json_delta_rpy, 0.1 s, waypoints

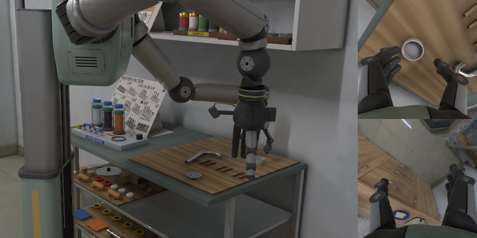R 468 -302 281, 0 0 -100, 0 100 0, 126, tips 0 -75 145, 23 74 147, 0 74 147, -23 74 147. L 601 484 76, -2 0 -100, -100 1 2, 73, tips 0 46 145, 23 -45 146, 0 -44 147, -23 -45 147. Base. Camera 341 -1278 614, -4 97 -23, 100 4 2

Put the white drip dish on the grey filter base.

{"right": {"position": {"x": -0.6, "y": 0.8, "z": 0.5}, "rotation": {"roll": 0.0, "pitch": -0.1, "yaw": 0.0}, "index": {"index_x": 0.0, "index_y": -0.1, "index_z": 0.0}, "middle": {"middle_x": 0.0, "middle_y": -0.1, "middle_z": 0.0}, "ring": {"ring_x": 0.0, "ring_y": -0.1, "ring_z": 0.0}}, "left": {"position": {"x": 9.4, "y": -5.3, "z": -9.0}, "rotation": {"roll": 0.0, "pitch": -1.1, "yaw": -0.6}, "thumb": {"thumb_x": 0.0, "thumb_y": 0.4, "thumb_z": 0.0}, "index": {"index_x": 0.0, "index_y": -0.1, "index_z": 0.0}, "middle": {"middle_x": 0.0, "middle_y": -0.1, "middle_z": 0.0}, "ring": {"ring_x": 0.0, "ring_y": 0.2, "ring_z": 0.0}}, "base": {"forward": 0.0, "left": 0.5, "turn_left": 0.0}}
